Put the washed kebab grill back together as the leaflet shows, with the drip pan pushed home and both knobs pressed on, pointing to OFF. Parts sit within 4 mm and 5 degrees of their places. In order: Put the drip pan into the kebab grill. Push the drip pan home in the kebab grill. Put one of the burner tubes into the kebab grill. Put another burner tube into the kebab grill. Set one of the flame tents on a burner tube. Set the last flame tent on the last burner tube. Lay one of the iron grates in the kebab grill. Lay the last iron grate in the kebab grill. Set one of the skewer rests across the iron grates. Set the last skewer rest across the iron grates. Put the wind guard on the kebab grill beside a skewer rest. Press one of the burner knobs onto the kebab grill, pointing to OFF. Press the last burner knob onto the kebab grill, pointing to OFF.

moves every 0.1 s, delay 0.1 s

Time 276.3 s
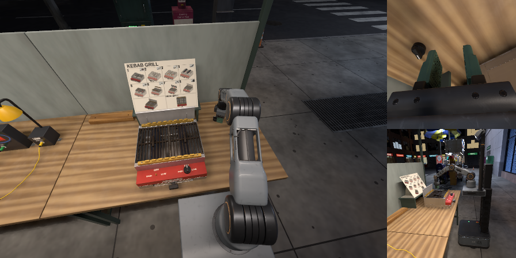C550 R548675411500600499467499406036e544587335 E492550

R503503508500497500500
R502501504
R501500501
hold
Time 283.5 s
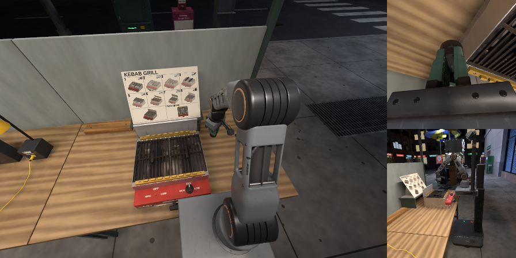C550 R529653365500600501430501429011e537549301 E492550

R479493473499507501500
R477496474500507501500
R475498475500507500500
R473499476499507500500
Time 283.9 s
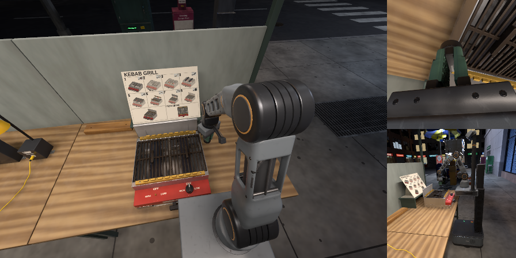C550 R520651353500600501422500437011e534545292 E492550

R473499476499507500500
R474499476500507500500
R474499476500507501500
R474499475500507501500
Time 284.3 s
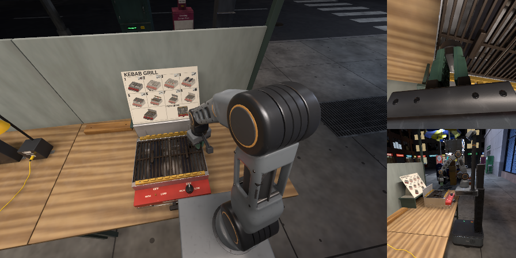C550 R510650344500600500417500445011e532543285 E492550

R474499475500508500500
R474498476499507500500
R474498476499507501500
R473499476500507501500
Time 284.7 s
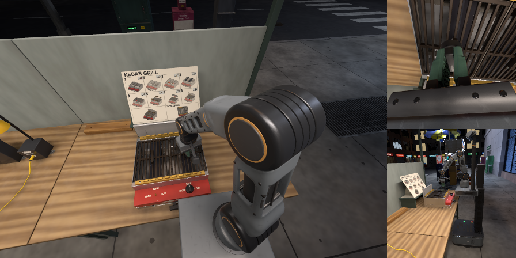C550 R497650332500600500411500455011e530542280 E492550

R473500476500507500500
R473501476499507500500
R474501476499506501500
R475502476500506501500
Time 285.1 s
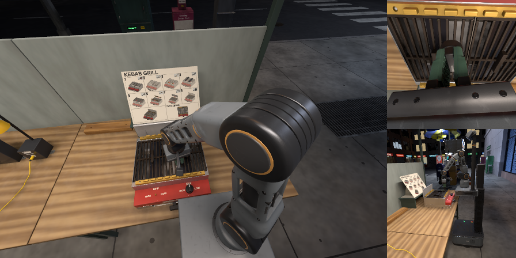C550 R486650322500600500406500465011e528542277 E492550

R475502475500506500500
R474503475500506500500
R474504476500506501500
R474507477499506501500
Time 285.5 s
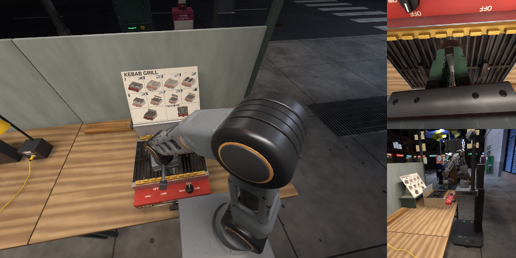C550 R475651311500600501404500473011e525542275 E492550

R474508477499506500500
R475509477500505500500
R478514479500504501500
R482519482499503501500
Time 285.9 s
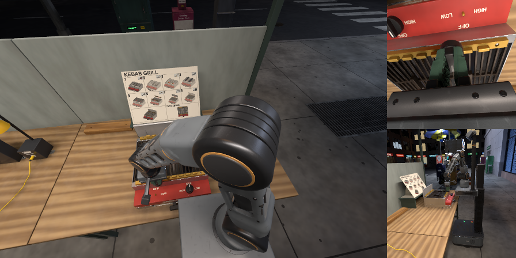C550 R464655301500600501402500481011e518543275 E492550

R488522489499502500500
R494520495
R498515498
R499509499
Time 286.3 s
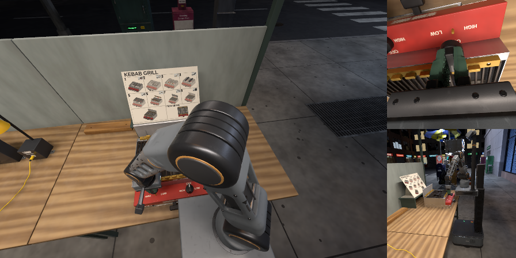C550 R460663297500600500401500484011e510547276 E492550

hold
hold
hold
R500500500
hold
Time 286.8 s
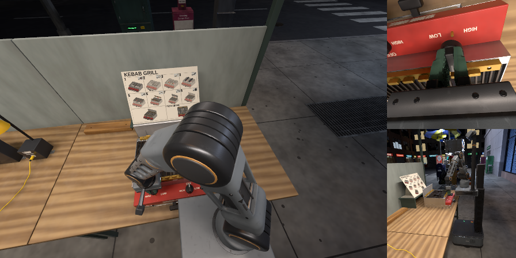C550 R460665296500600500401500484011e508548277 E492550

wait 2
R500502500
R500504500
R500508499
R500511499
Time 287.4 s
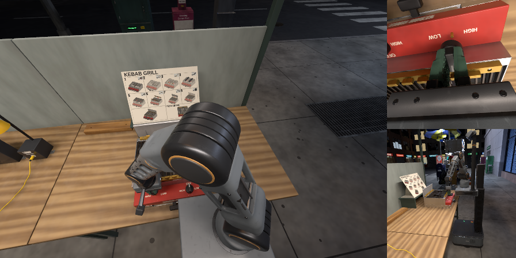C550 R459666296500600500401500484011e507548277 E492550

R500512499
R500512499
R500512499
R500512500
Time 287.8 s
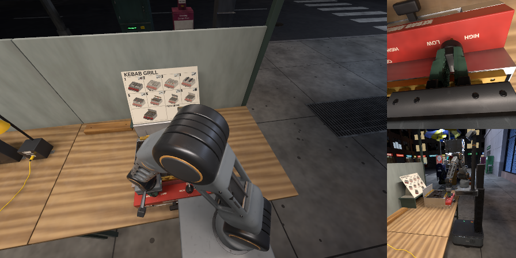C550 R459671296500600500401500484011e503550278 E492550

R500508500
R500505500
hold
hold
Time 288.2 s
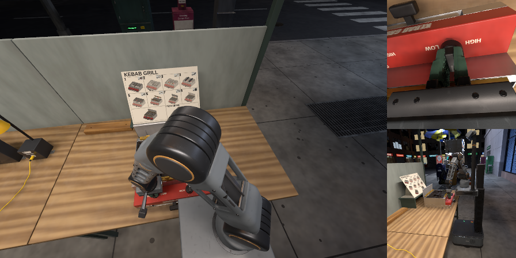C550 R459675296500600500401500484011e501552279 E492550

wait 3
R501500500
R501501499500501500500
R500502499
hold
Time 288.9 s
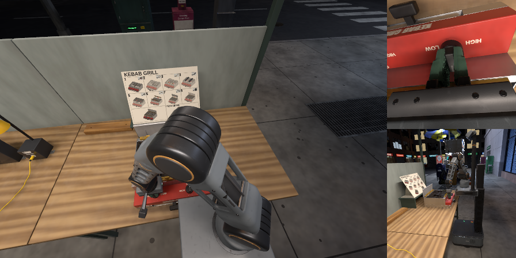C550 R460675296500600500401500484011e500552279 E492550

R500501500
R500502500
R500502500
R500502500
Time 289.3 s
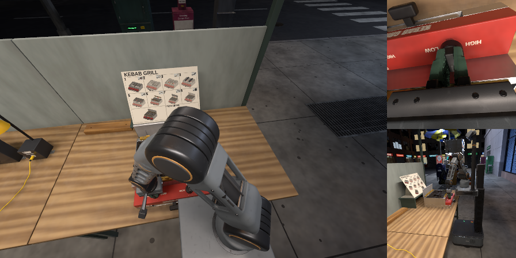C550 R459676295500600500401500485011e500553279 E492550

R500502500
R500502500
R500502500
R501502500
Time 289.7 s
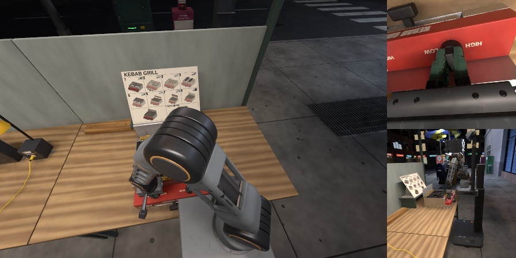C550 R459677295500600500401500485011e499553280 E492550

R501502500
R500502500
R500503500
hold
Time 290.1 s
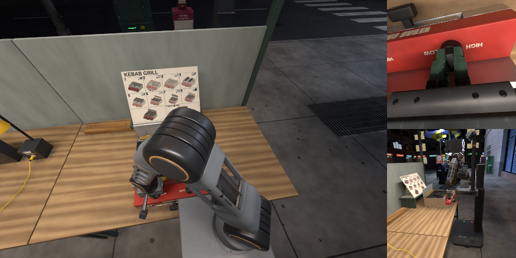C550 R459677295500600500401500485011e498554280 E492550

R500502500
R501502500500500500500
R501502500
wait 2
R501503500
hold
R501504500
R501505500
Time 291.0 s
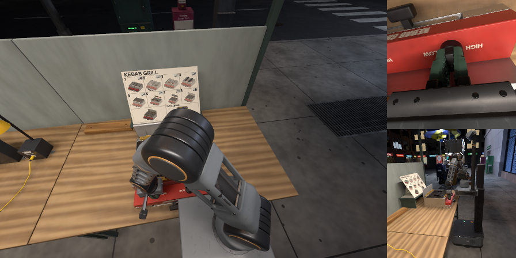C550 R459678295500600500401500485011e498554280 E492550

hold
hold
hold
hold
hold
R501504500
hold
R501502500
hold
R501500500
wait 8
R501499500
R501498500
hold
hold
hold
hold
hold
hold
hold
R501500500
hold
hold
hold
R500500500
hold
hold
hold
R500500500500500500529
hold
hold
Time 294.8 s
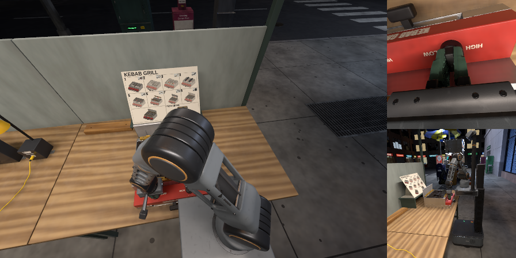C550 R459678295500600500401500485011e498554280 E492550

hold
hold
hold
hold
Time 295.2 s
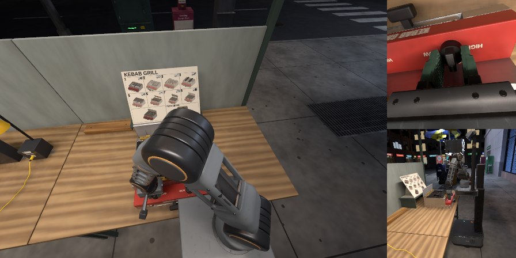C550 R459678295500600500401500485034e498554280 E492550

hold
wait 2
R501496500
R501491501
R501484501
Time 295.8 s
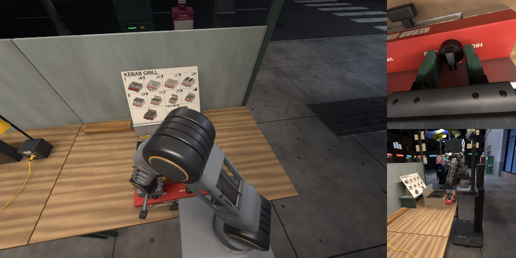C550 R459677295500600500401500485040e499554280 E492550

R500479501
R499472500
R499467500
R501464502
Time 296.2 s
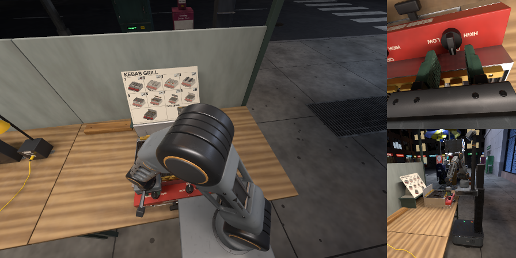C550 R459667296500600500401500485040e505549277 E492550

R504464505500500500505
R509466510
R514471515500500500508
R520477521
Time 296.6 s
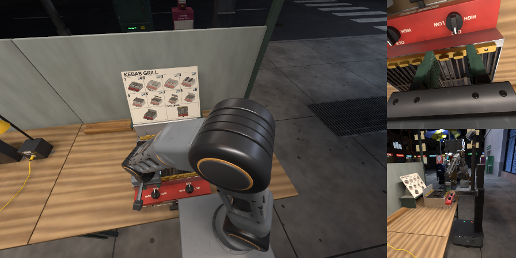C550 R462652299499600500401499485048e517544274 E492550

R524482524500500499506
R524486526
R524488527500499500506
R524490527
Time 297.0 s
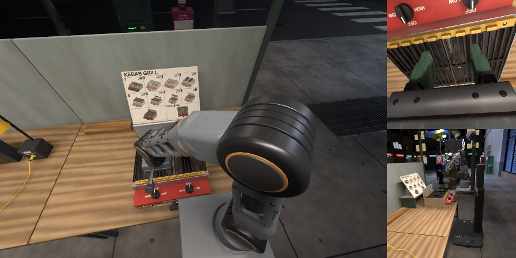C550 R472644309500600500401500485058e526541272 E492550

R524489527501500500506
R525489527
R525489528501500499506
R525490528
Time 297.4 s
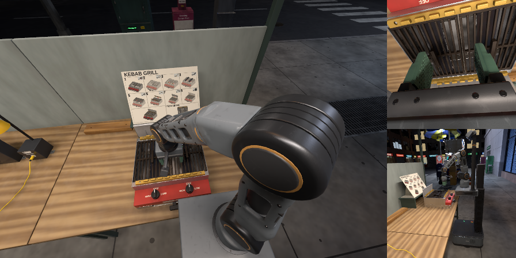C550 R482639320499600500401499484070e531540272 E492550

R526491528500500499506
R528492526
R529493525500500500506
R530493523
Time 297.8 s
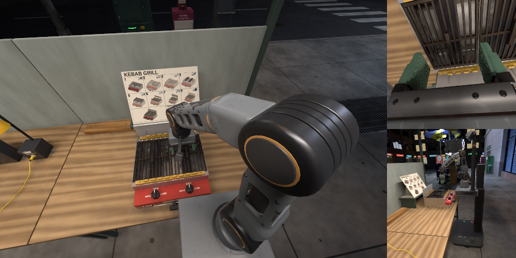C550 R494635332500600500401500484082e534540272 E492550

R532494521501500500506
R533495518
R534496517501500499503
R534497517
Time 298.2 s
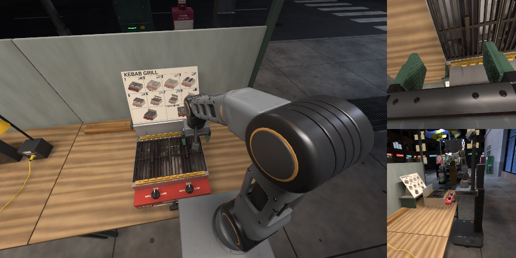C550 R507633340499600500401499484094e536540273 E492550

R534498517
R534497516
R534497515
R534497515
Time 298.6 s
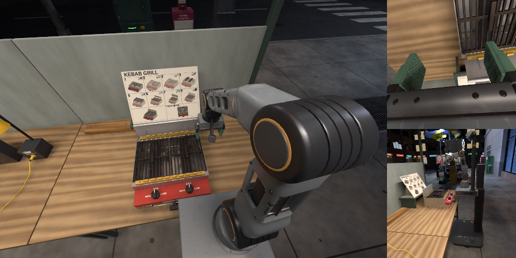C550 R522631347499600500401499484094e538540274 E492550

R534497515
R535497516
R533497515
R528498513
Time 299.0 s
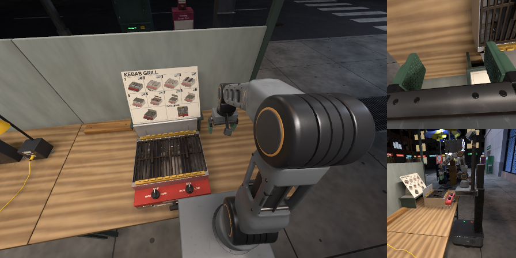C550 R535630353499600501401499484094e540541277 E492550

R521499510
R514499507
R508499504
R504499502
